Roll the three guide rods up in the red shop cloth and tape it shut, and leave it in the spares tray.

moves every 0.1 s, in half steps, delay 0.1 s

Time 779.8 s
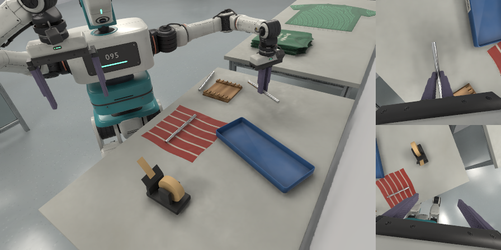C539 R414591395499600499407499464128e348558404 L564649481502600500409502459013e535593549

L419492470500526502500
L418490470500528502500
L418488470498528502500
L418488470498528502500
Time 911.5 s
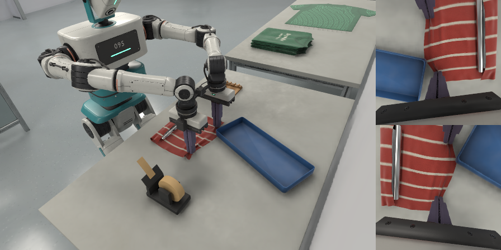C539 R487664411501600499580499441002e413585418 L514665448501600497420502560002e509600523

hold
hold
hold
hold
hold
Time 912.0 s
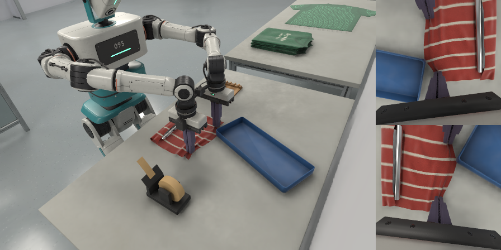C539 R487664411501600499580499441002e413585418 L514665448501600497420502560002e509600523

L501508504
R496504501 L501504504
R494502501 L499502504
R492498503 L495500505
R492498503 L493498507
R493496505 L491496507
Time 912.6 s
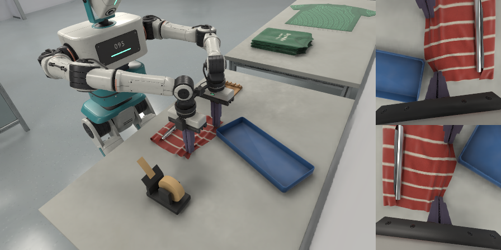C539 R486664412501600500580499441002e412584417 L513665448500600498420502560002e509600523

R491496505 L491496505
R491496505 L491496505
R491498505 L491496505
R491496507 L491496505
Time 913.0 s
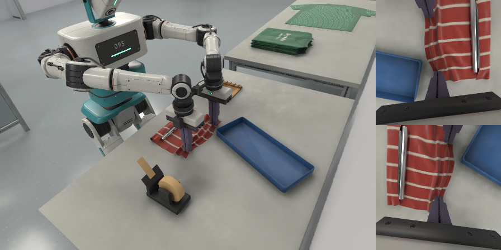C539 R484663413501600500580499441002e410582416 L511664450500600498420501560002e510600525

R489496507 L491496505
R491496505 L491496505
R491496505 L493496505
R491496505 L493496507
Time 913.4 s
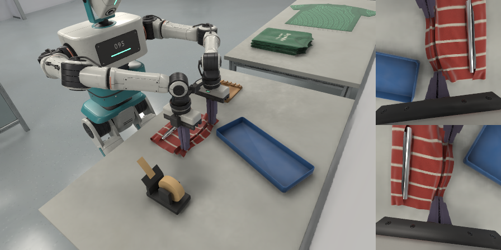C539 R482662414501600499580499441002e408581415 L509663451500600498420501560002e511599526

R493496505 L491494507
R495494505 L491494505
R495492505 L493494505
hold
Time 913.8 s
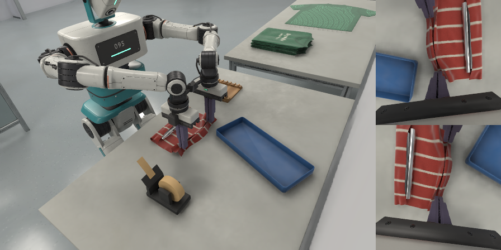C539 R480661415501600500580499441002e407580414 L507662452500600498420502560002e511599527

R498500502
hold
hold
hold
R498496500 L500496500
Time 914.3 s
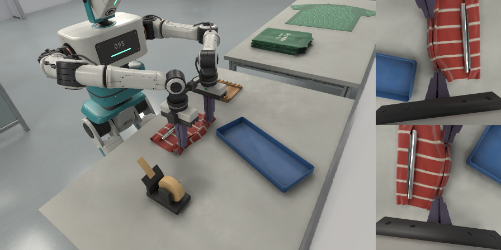C539 R480661416501600500580499441002e406579413 L507661453500600498420501560002e511599527

R496490501 L498490500
R496484502 L496484502
R497480504 L494482503
R493476507 L494476503502498500500
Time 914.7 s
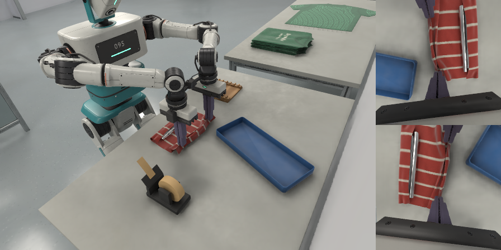C539 R479658416501600500580499441002e405578413 L506659453500600498420501560002e511598528

R491472505 L491472505
R489470506 L489470507
R487468510 L487470510
R485470512 L487470512
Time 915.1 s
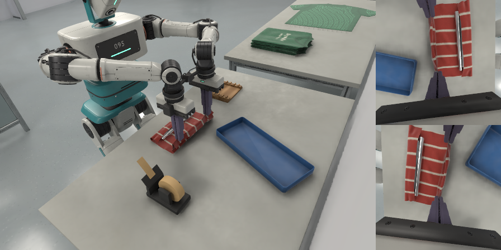C539 R477652417501600499580499441002e403575413 L504653454500600499419501559002e511595528

R485472512 L485472510
R483474512 L483474510
R483476512500500500500 L481476512
R482476514 L482476514
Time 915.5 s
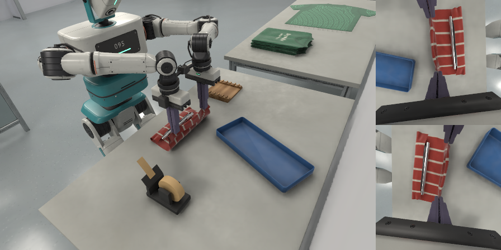C539 R473646420501600499580499441002e400571412 L501647457500600499419501559002e512592529

R482476514 L482476514
R480478515 L482480516
R478482515 L480482517
R478484515 L478484515e501480510
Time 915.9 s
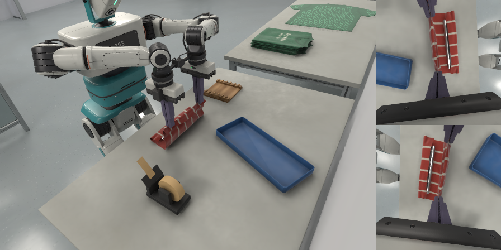C539 R469641423501600499580499441002e396567411 L497642460501600499419501559002e513590531

R476484517 L476484515e502470512
R474488517 L476488517
R476490517 L474490517
R474494517 L474494517
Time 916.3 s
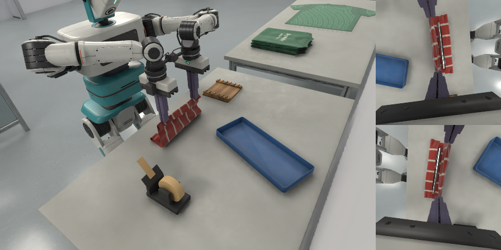C539 R464638427501600499580499441002e392564410 L492639464501600499419501559002e513586533

R474494517 L474494517
R474498519 L474496519
R474500519 L474498519
R476504519 L474502519
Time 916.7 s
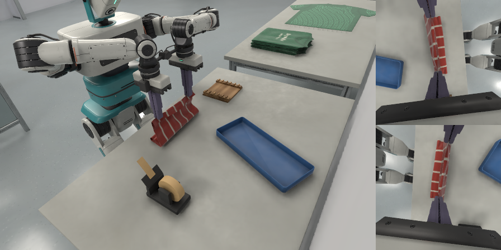C539 R458637431501600499580499441002e388562409 L486638468501600499419501559002e514585535

R476506519 L474504519
R474508519 L474508519
R474510519 L476512519
R476512517 L478514519
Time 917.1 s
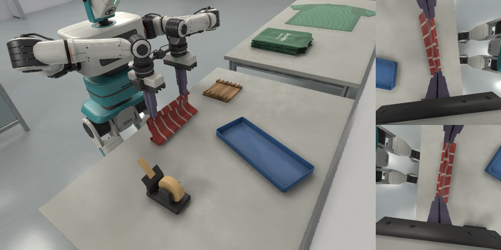C539 R452639435501600499580499441002e384561408 L480639472501600499419501559002e514586537

R478514517 L480516517
R478516517 L478518515
R478520515 L477520513
R477522513 L479522513
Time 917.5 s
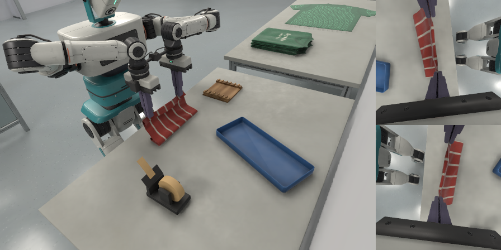C539 R448642439501600499580499441002e382561407 L476643475501600499419501559002e515587538

R479522513 L482524514
R483520512 L485522512
R489518511 L487518510
R493514507 L491512507
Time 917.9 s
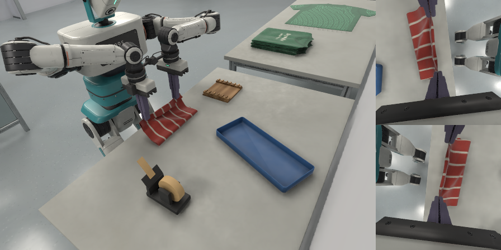C539 R444646441501600499580499441002e380562406 L472647478500600499419501559002e515589538

R495508505 L493510507
R496504502
hold
hold
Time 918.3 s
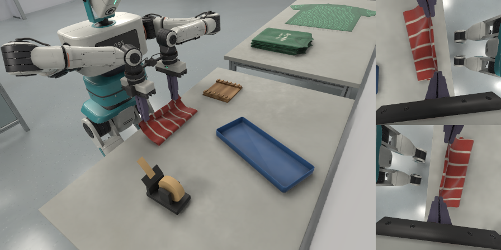C539 R443648442501600499580499441002e380563406 L471649479500600499419501559002e515591538

hold
hold
R498504500e499496504 L498504500
R496508502 L496508502e500496502
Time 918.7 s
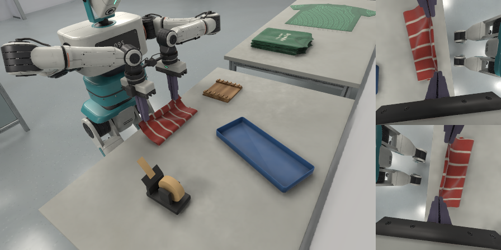C539 R443648442501600500580499441002e380563406 L471649479500600499419501559002e515591538

R495512505 L493512505
R495516505 L493514505
R495520505 L493520507500502500500
R495520505 L493518507
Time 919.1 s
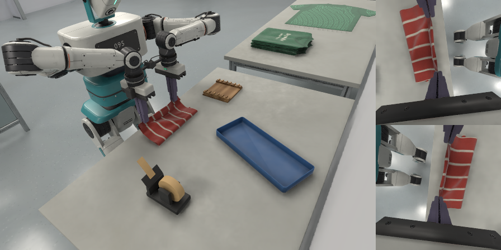C539 R442651443501600500580499441002e381563406 L469652480500600499419501559002e515591538

R495518505 L493518507498500500500
R495518505 L495518505
R497520504 L497518504
R497520504 L497518504
